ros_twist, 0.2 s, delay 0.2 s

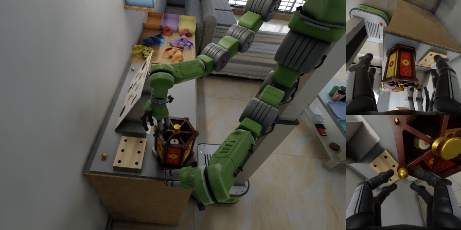R 518 250 1018, 9 11 -99, -80 60 0, 43, tips 18 -27 146, 18 32 146, -18 23 146, -18 -23 146. L 383 436 1005, 11 -48 -87, 97 23 0, 126, tips 18 74 147, 18 -74 147, -18 -74 147, -18 74 147. Base. Camera 475 736 1645, -4 -68 -74, -100 -3 8

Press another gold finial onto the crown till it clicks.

right_twist: {linear: {x: -0.002, y: 0.000, z: 0.014}, angular: {x: 0.00, y: 0.00, z: 0.00}}
right_gripper: {position: 0.038}
right_thumb: {thumb_x: 0.000, thumb_y: 0.000, thumb_z: 0.000}
right_index: {index_x: 0.000, index_y: -0.016, index_z: 0.000}
right_middle: {middle_x: 0.000, middle_y: 0.000, middle_z: 0.000}
right_ring: {ring_x: 0.000, ring_y: 0.000, ring_z: 0.000}
left_twist: {linear: {x: 0.000, y: 0.000, z: 0.000}, angular: {x: 0.00, y: 0.00, z: 0.00}}
left_gripper: {position: 0.126}
left_thumb: {thumb_x: 0.000, thumb_y: 0.000, thumb_z: 0.000}
left_index: {index_x: 0.000, index_y: 0.000, index_z: 0.000}
left_middle: {middle_x: 0.000, middle_y: 0.000, middle_z: 0.000}
left_ring: {ring_x: 0.000, ring_y: 0.000, ring_z: 0.000}
cmd_vel: {linear: {x: 0.000, y: 0.000}, angular: {z: 0.00}}
